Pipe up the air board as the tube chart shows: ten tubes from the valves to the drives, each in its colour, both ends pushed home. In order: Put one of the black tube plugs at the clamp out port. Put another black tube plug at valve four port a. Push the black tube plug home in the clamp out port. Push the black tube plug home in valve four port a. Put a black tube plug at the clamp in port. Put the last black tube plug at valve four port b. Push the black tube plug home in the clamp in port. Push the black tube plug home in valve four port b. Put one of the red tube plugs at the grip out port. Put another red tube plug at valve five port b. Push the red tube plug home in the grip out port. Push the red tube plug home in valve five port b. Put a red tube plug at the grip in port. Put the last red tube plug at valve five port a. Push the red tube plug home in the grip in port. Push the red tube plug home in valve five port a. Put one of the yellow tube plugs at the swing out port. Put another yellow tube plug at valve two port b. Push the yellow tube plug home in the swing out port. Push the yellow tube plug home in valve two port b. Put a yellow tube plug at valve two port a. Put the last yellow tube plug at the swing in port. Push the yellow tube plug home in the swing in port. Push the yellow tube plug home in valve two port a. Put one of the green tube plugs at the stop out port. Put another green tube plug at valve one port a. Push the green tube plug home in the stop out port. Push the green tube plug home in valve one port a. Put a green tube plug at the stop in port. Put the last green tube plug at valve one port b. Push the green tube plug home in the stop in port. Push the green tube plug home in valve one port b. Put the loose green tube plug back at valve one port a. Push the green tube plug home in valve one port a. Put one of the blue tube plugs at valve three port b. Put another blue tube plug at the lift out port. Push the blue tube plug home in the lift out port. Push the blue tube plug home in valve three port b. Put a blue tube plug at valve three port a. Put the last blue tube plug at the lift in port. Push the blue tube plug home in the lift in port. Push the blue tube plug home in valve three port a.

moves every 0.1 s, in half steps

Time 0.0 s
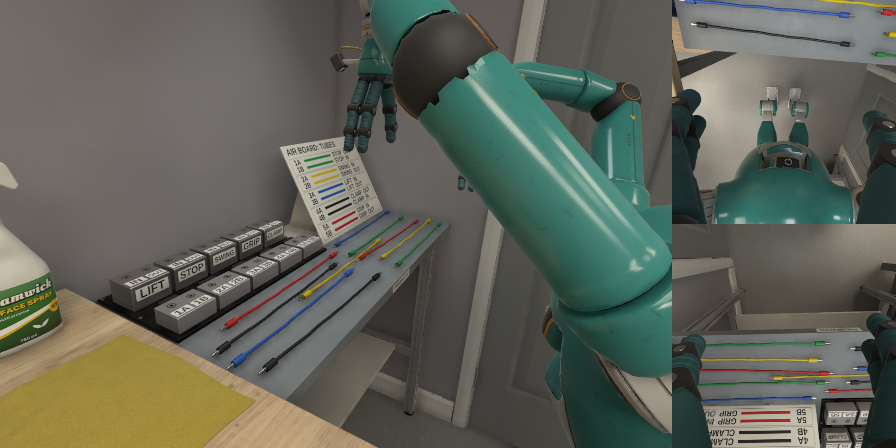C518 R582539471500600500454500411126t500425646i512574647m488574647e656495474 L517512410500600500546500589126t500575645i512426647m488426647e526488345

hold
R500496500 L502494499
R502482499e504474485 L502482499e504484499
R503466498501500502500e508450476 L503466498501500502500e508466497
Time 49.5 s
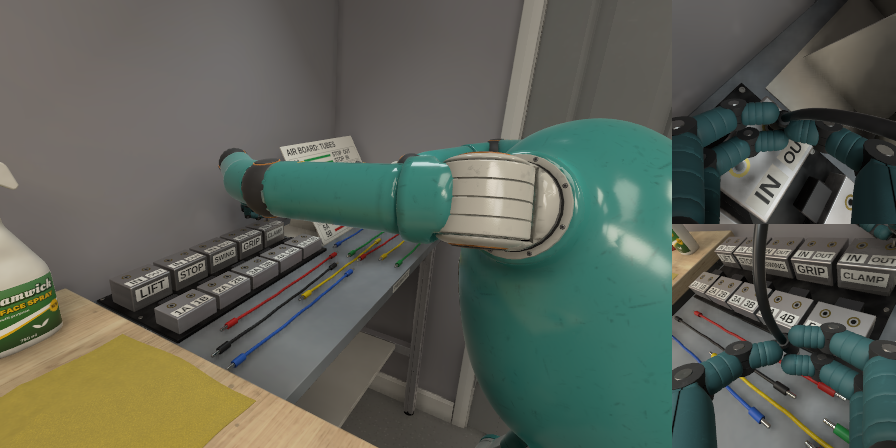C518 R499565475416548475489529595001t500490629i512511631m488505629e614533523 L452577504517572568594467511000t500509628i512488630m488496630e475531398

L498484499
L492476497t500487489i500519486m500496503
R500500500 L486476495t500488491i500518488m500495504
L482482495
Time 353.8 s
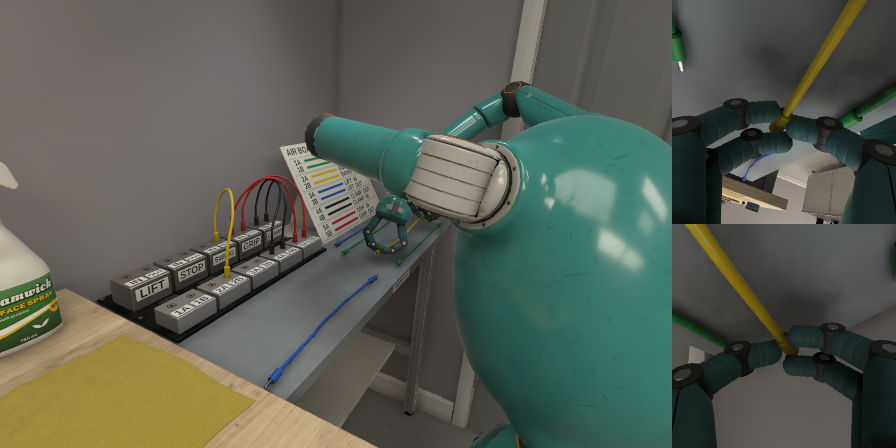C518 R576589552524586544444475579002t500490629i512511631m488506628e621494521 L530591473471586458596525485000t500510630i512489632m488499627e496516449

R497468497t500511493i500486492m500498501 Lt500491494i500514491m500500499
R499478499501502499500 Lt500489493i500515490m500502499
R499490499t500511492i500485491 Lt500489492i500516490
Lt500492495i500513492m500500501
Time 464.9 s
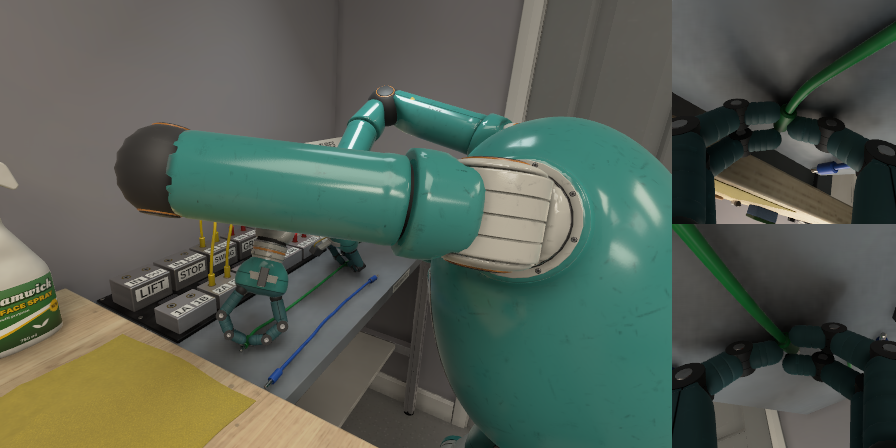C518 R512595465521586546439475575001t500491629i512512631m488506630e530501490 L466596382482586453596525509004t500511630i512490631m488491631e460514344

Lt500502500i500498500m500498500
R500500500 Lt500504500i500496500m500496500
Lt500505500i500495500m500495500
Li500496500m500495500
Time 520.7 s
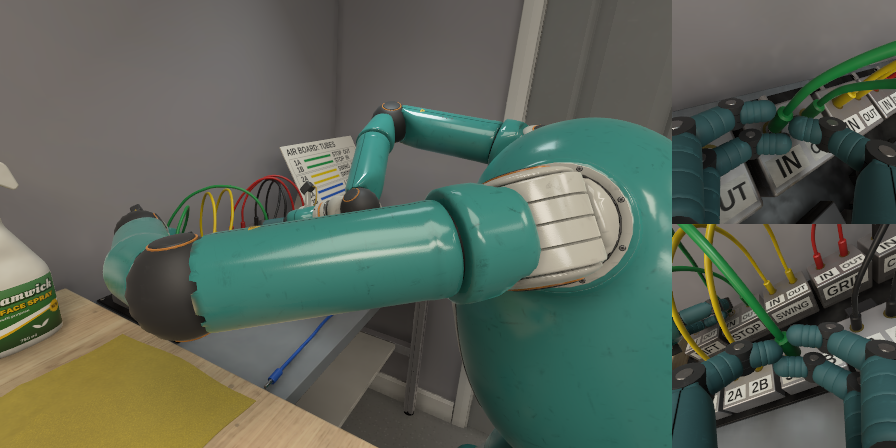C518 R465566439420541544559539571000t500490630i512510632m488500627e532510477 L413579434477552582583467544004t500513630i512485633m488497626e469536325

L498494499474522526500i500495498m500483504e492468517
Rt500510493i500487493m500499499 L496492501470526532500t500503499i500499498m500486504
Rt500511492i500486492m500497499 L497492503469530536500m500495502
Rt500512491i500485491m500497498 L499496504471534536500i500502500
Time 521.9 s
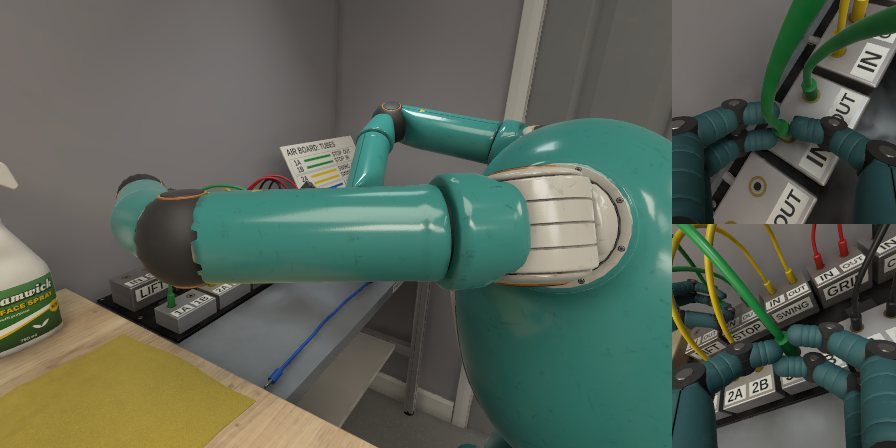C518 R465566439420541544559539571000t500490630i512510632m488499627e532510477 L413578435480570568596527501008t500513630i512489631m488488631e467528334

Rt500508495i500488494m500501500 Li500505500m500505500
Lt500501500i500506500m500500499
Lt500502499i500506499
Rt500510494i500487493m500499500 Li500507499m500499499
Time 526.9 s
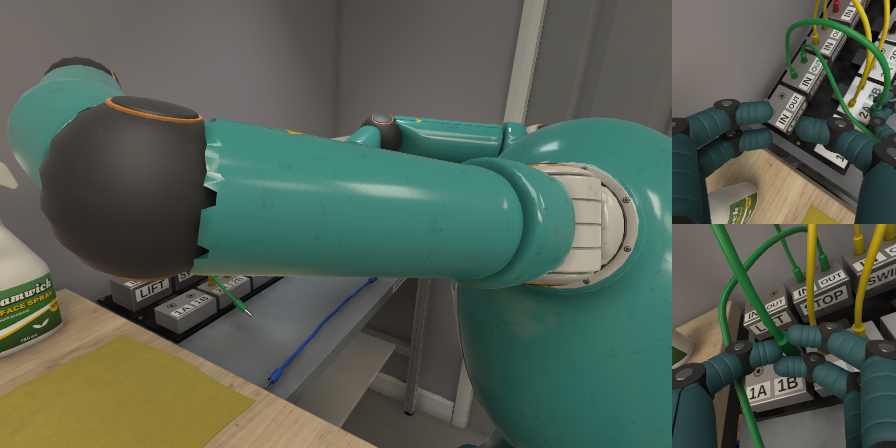C518 R444569410415538537552540576000t500490630i512510632m488499627e523515450 L420537396478570568596528502016t500517629i512484631m488484631e477507299

R447522470501496502500t500516488i500482490m500494496e493514450 L495496462
R459520489t500517487i500481489m500493496 L498496480
R471518500500498500500e499512484
R479516506m500494496e501500489
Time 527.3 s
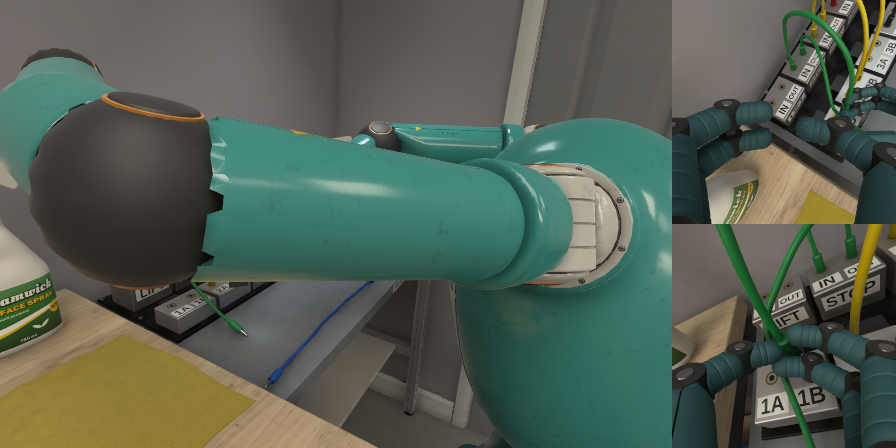C518 R435573408415538536551540576000t500491630i512510632m488498627e522518442 L420536392480570568596527501016t500517630i512484631m488484631e479507296

R485510506t500513490i500483491m500497497e500494492
R491506505t500512492i500485492m500498498e501496498
Rt500510494i500487494m500500499e500498500
Rt500509494
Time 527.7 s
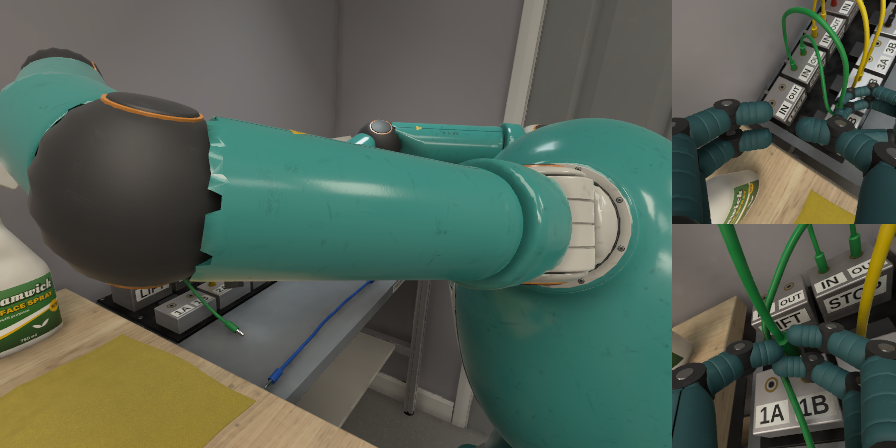C518 R433574409415538536550541576000t500491630i512510633m488498627e522518441 L420536392480570568596526501016t500517630i512484631m488484631e479507296

hold
hold
hold
hold
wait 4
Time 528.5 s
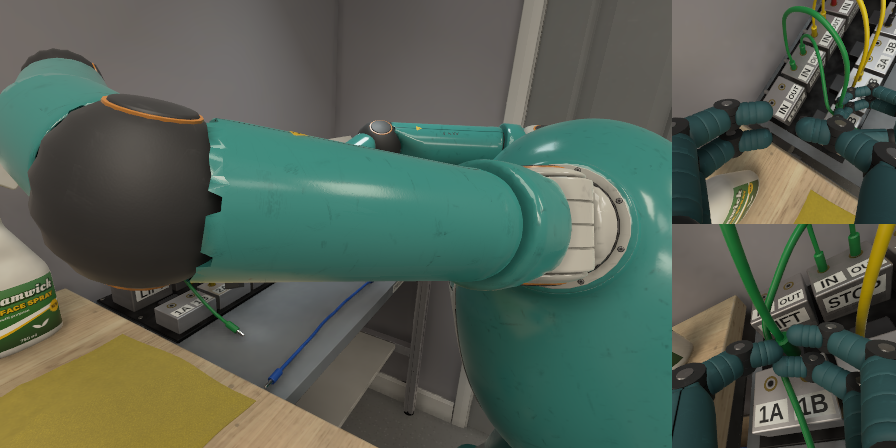C518 R433574409415538536550540576000t500491630i512510633m488499627e522518441 L420537392480570568596526501016t500517630i512484631m488484631e479507296

hold
hold
hold
hold
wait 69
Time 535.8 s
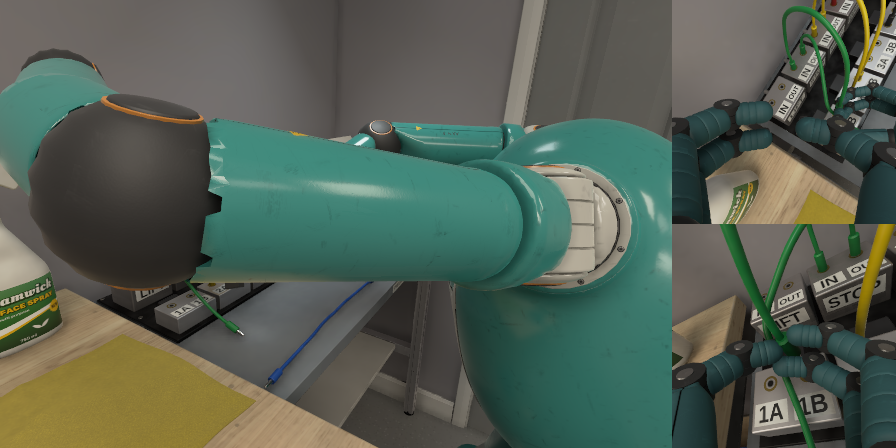C518 R434574409415538536550540576000t500490630i512510633m488499627e522518441 L420537392480570568596526501016t500517630i512484631m488484631e479507296

hold
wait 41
R500506500501500496500
R499512498502500491500
R497520497502500487500
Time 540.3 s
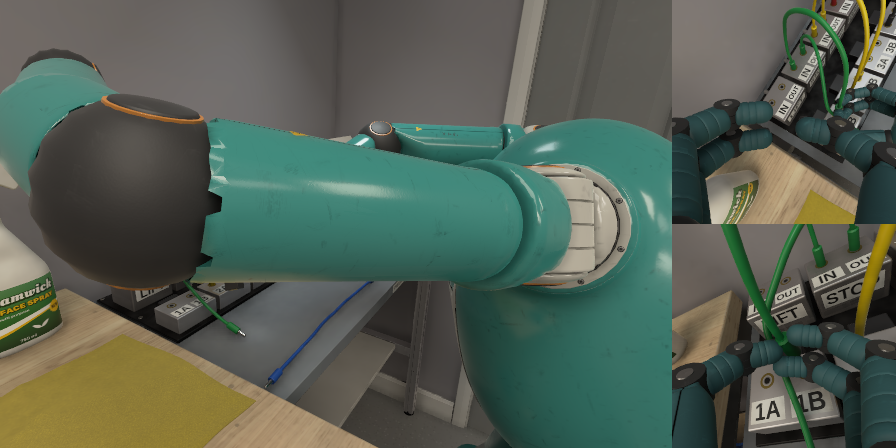C518 R433576409417541536552538577000t500490630i512510633m488499627e522518440 L420537392480570568596526501016t500517630i512484631m488484631e479507296

R496522495502500485500
R498520494503498489500
R499514498
R500512500499500498500
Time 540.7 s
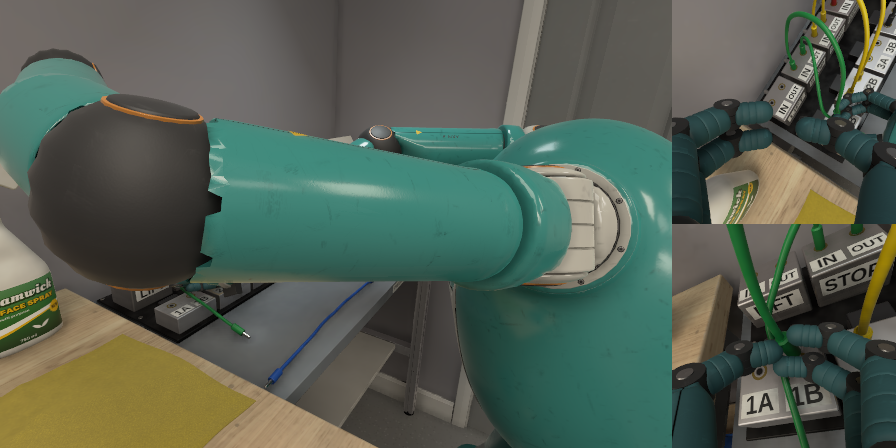C518 R433580408419546536554533578000t500490630i512510633m488499627e522520439 L420537392480570568596526501016t500517630i512484631m488484631e479507296

R501510502
R501510502
R502510501
R502510501t500510493
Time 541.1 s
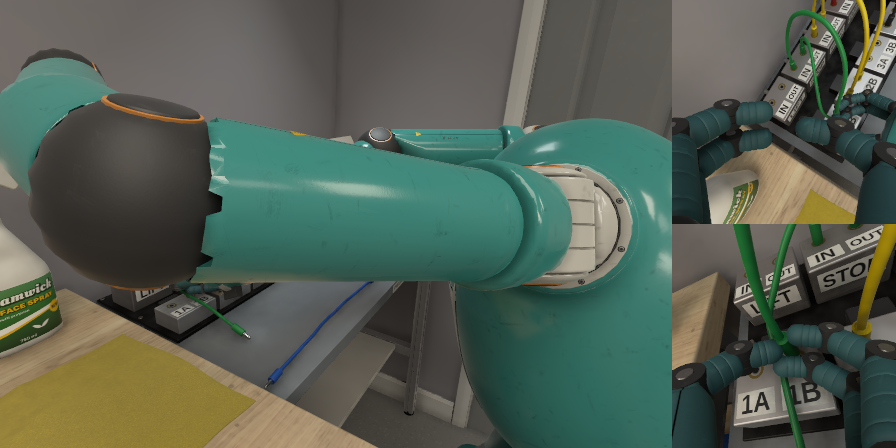C518 R433582408419547536554534577000t500490630i512510633m488499627e522521439 L420537392480570568596526501016t500517630i512484631m488484631e479507296

R502512501t500512492i500485493m500498499
R502512501t500513491i500484492m500496498
R502512501t500515489i500483490m500495497
Rt500516488i500481489m500495496
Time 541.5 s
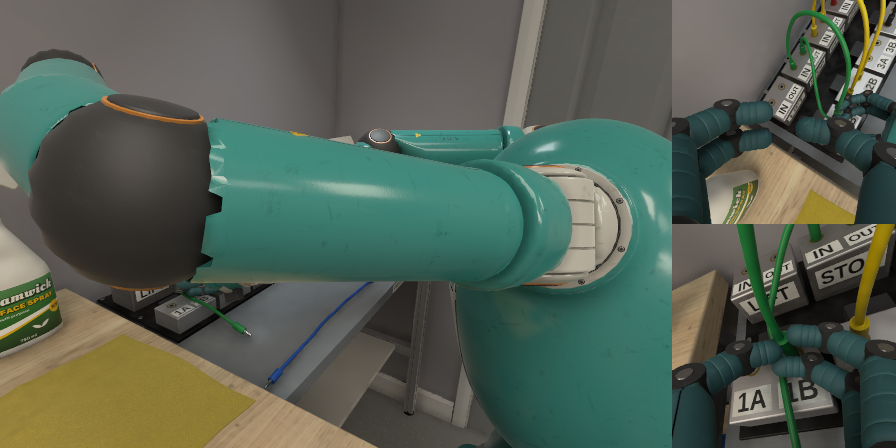C518 R434583408419546536554534577000t500490630i512510633m488498627e522522439 L420537392480570568596526501016t500517630i512484631m488484631e479507296

Rt500518486i500480488m500494495
hold
hold
Rm500494495
Rt500516488i500482489m500496496
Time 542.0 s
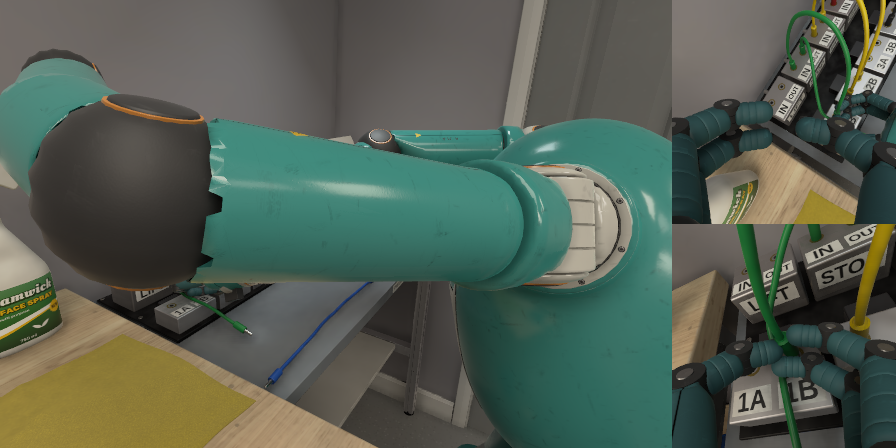C518 R434583408419546536554534577000t500490630i512510633m488498627e522522439 L420537392480570568596526501016t500517630i512484631m488484631e479507296

R500504500t500507494i500491494m500505500
R501504502501500498500t500496498i500502497m500514502
R501504502503498497500t500492500i500506498m500518503
R502500501507494489500t500492501i500506499m500519505
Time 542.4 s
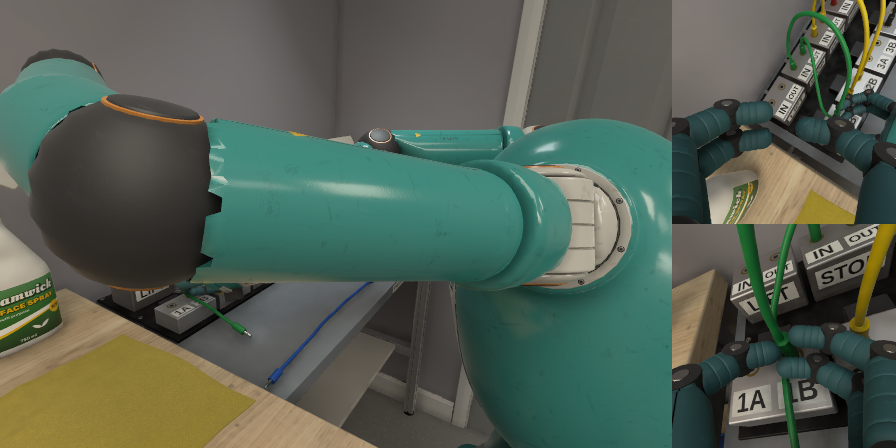C518 R434582408420547536554532578004t500487629i512512631m488504626e522521439 L420537392480570568596526501016t500517630i512484631m488484631e479507296

R503498503515488475500t500494500i500506499m500518505
R501496504525482463500i500502500m500514504
R497492505531476457500m500508502
R497492503533470457500m500499500
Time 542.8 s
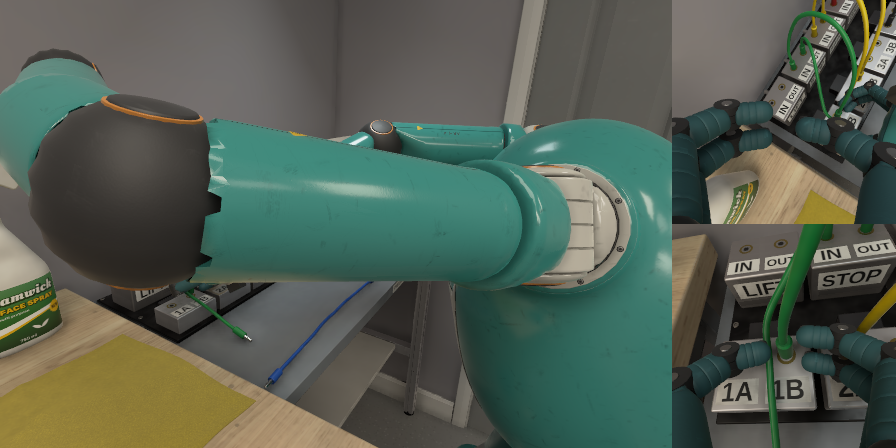C518 R434582409428560535548506588021t500481629i512517630m488521631e522517438 L420537392480570568596526501016t500517630i512484631m488484631e479507296

R494494502534468461500m500495499
R494496502531470466500t500501500i500499500
R494500502524474474500m500496499
R496500501514482485500t500502501m500498500
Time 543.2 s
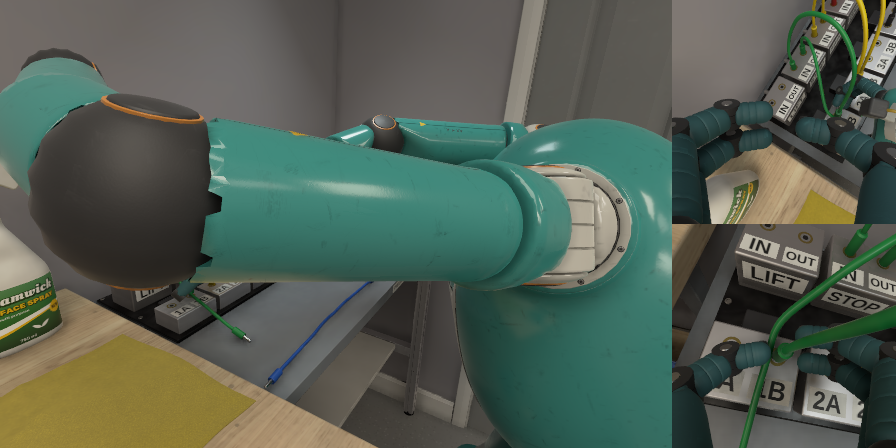C518 R433581409437570534525477594017t500482629i512516630m488517630e522515436 L420537392480570568596526501016t500517630i512484631m488484631e479507296

R500500500507492494500
R500500500
hold
hold
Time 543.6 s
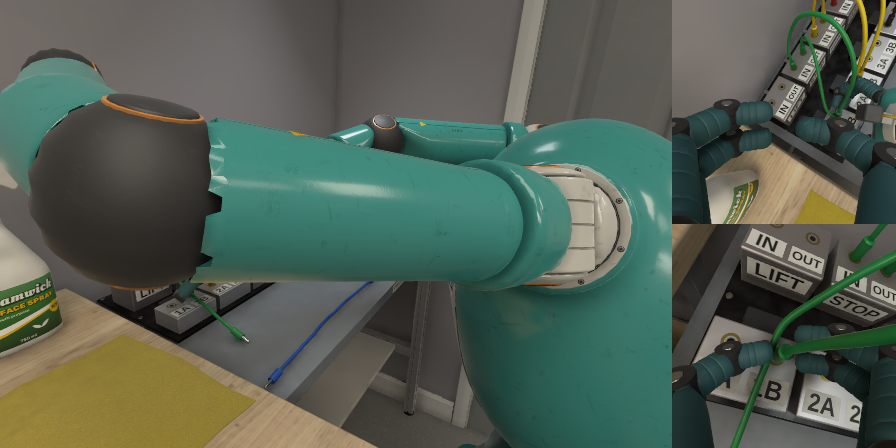C518 R433581409438571534521474594015t500483630i512516630m488516631e522515435 L420537392480570568596526501016t500517630i512484631m488484631e479507296

hold
Rt500504500i500495500m500495500
R500504500
Rt500504500m500495500
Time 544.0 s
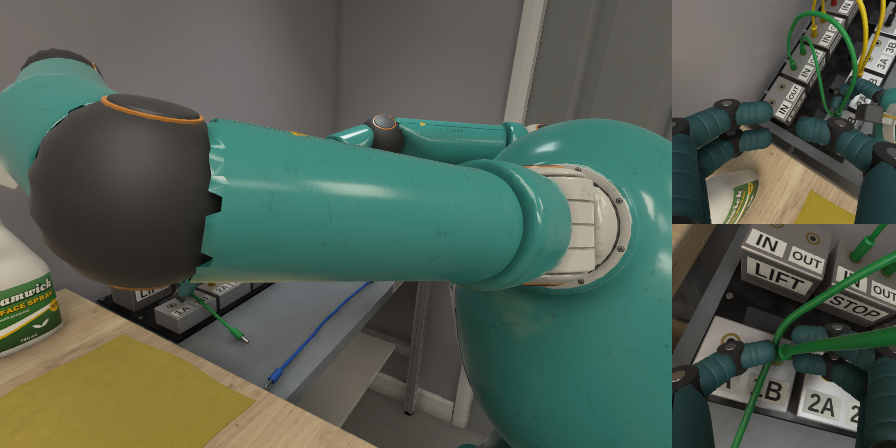C518 R433581408438571534521474594010t500485630i512513630m488513631e522515435 L420537392480570568596526501016t500517630i512484631m488484631e479507296

R500504500t500504500i500495500m500495500
Rt500504500m500500499
Rt500504499i500495500m500501499
Rt500500499i500495500
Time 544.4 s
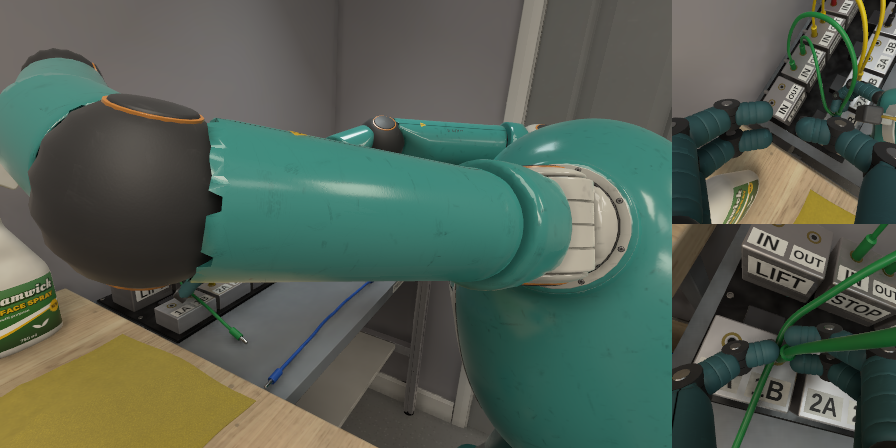C518 R433582408438571534521474594005t500488631i512508631m488512631e522515435 L420537392480570568596526501016t500517630i512484631m488484631e479507296

Ri500495500
Ri500495500
R500502500i500495500
R500506500t500505497i500498498m500497499
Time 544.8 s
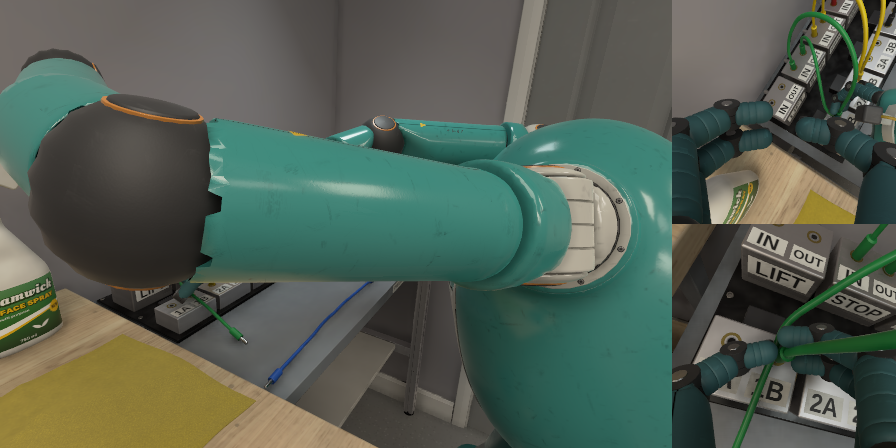C518 R433582408438571534521474594004t500487630i512503631m488512630e522516435 L420537392480570568596526501016t500517630i512484631m488484631e479507296

R500510500t500513493i500493494m500491496
R500514500t500518488i500489491m500486493
R501518502t500519487i500488491m500485491
R503524503i500490494m500484491
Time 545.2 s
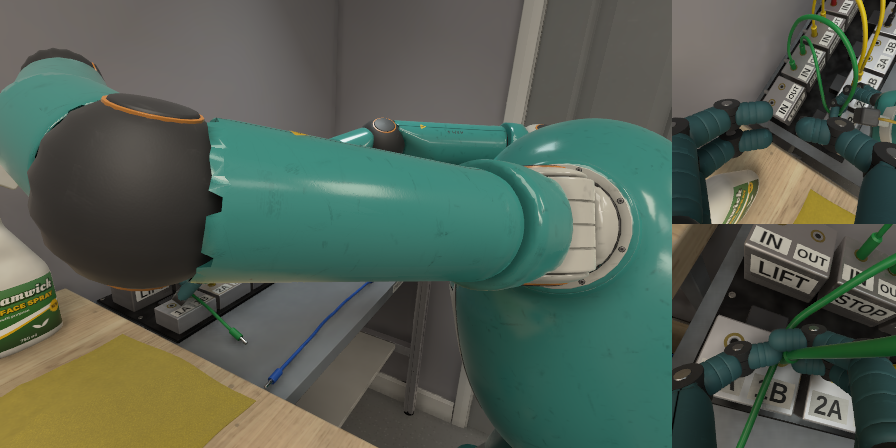C518 R433583408437570533521474594000t500490628i512497626m488513630e522517434 L420536392480570568596526501016t500517630i512484631m488484631e479507296

R503528503m500483491
R504532505
R506534505
hold
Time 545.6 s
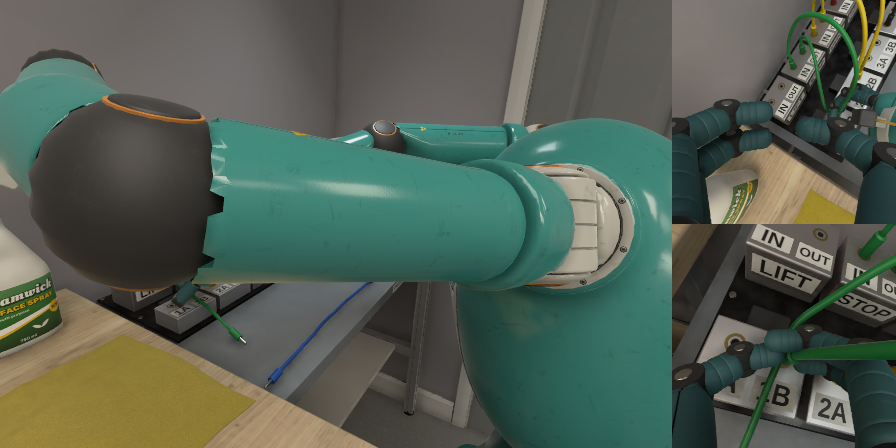C518 R432584408437570534522474594000t500492627i512495626m488514630e522518434 L420537392480570568596526501016t500517630i512484631m488484631e479507296

hold
hold
hold
R503514503t500516490
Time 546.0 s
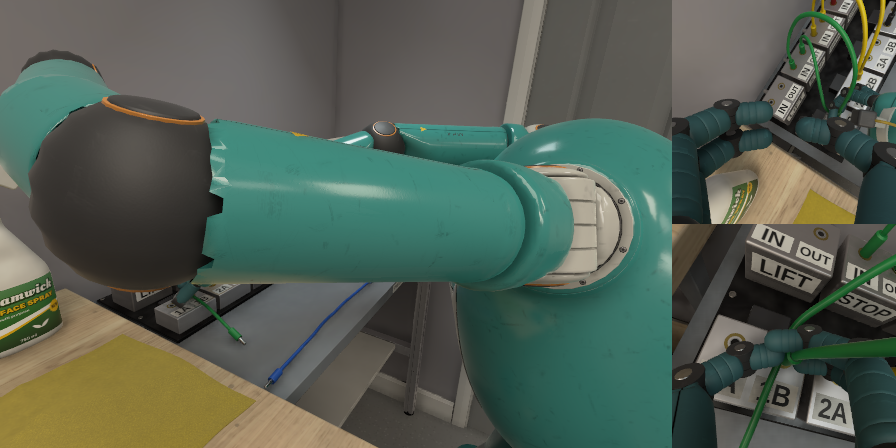C518 R432584408437570534521474594000t500492627i512495626m488514630e522518434 L420537392480570568596526501016t500517630i512484631m488484631e479507296

R501504502t500510494i500500499m500486494
R501500502t500500499i500512503m500495498
Rt500492501i500514503m500501500
Rt500490502i500521504m500502500
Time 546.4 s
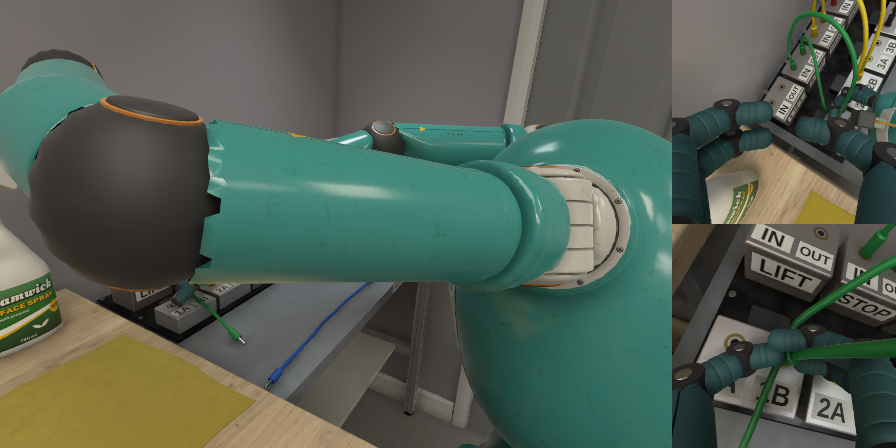C518 R432584408438571534521474594000t500490627i512500626m488514630e522518433 L420537392480570568596526501016t500517630i512484631m488484631e479507296

Rt500490503i500520504m500502500
R503496503t500493502i500519504
R505490503t500495501i500513502
R502488501i500502501
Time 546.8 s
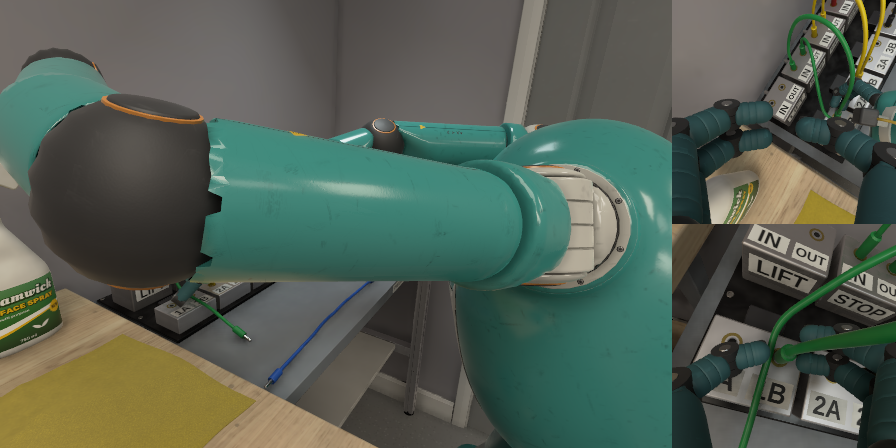C518 R433583408438571534521474594020t500481630i512519631m488516630e522516435 L420536392480570568596526501016t500517630i512484631m488484631e479507296

R502492501t500499500i500496500
Rt500501500i500494499
hold
Rt500502501
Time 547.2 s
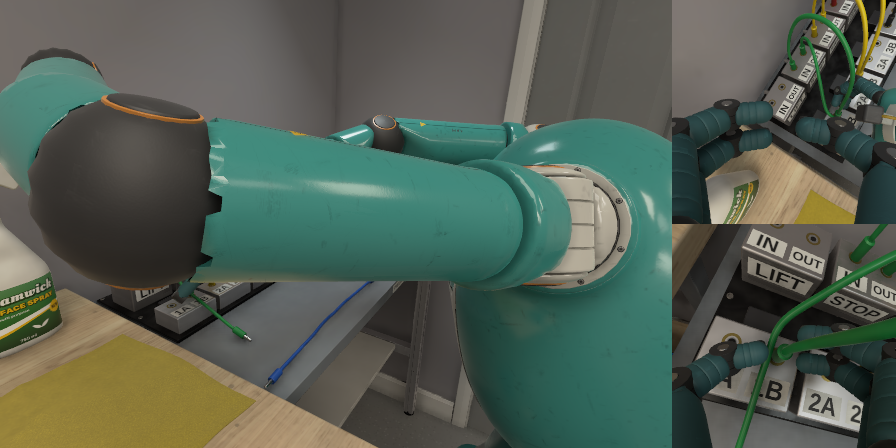C518 R433581408438571534521474594020t500480630i512517630m488516630e522515435 L420536392480570568596526501016t500517630i512484631m488484631e479507296

Ri500499500
Rt500502500
Rt500502500
hold
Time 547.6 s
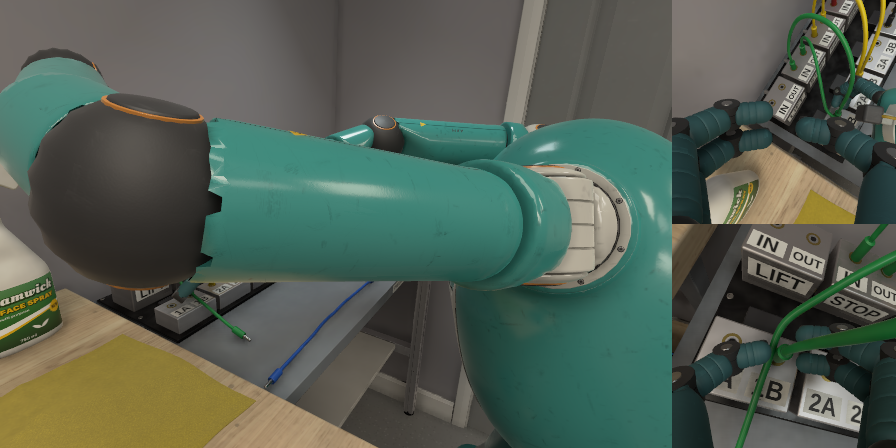C518 R433581408438571534521474594017t500482630i512517630m488516630e522515435 L420536392480570568596526501016t500517630i512484631m488484631e479507296

R500502500
hold
Rt500501499
hold
hold
